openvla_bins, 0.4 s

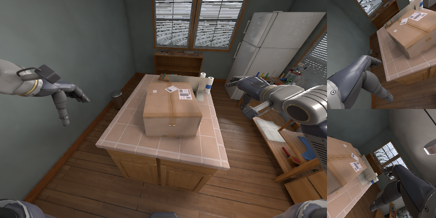R 311 -56 468, 17 24 96, -31 -91 28, 96, tips 15 -12 123, 21 106 124, 4 106 125, -13 107 122, -28 104 102. L -309 3 388, 0 75 66, 0 66 -75, 96, tips 15 12 123, 21 -106 124, 4 -106 125, -13 -107 122, -28 -104 102. Base. Head 0 41. Camera 1672, 0 -75 -66

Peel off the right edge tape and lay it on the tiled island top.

124 166 135 108 103 153 255 128 128 128 128 128 128 128 128 128 128 128 128 128 128 128 128 128 128 128 128 128 255 128 128 128 128 128 128 128 128 128 128 128 128 128 128 128 128 128 128 128 128
